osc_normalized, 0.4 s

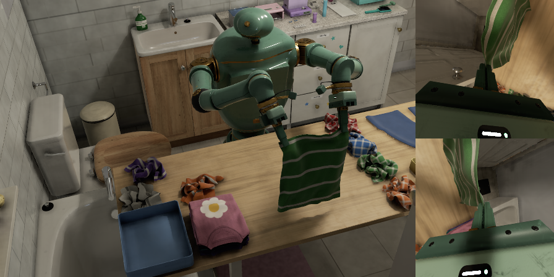R 720 -118 345, 59 20 -78, 80 0 60, 2. L 720 94 347, 60 -16 -79, -80 1 -61, 2. Base. Camera 1736 -585 1243, -77 16 -62, 26 96 -7

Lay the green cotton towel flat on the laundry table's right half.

[0.022, -0.002, 0.005, -0.016, -0.008, -0.012, 0.94, 0.020, -0.006, -0.012, -0.004, -0.015, 0.017, 1.00, 0.000, 0.000, 0.000]
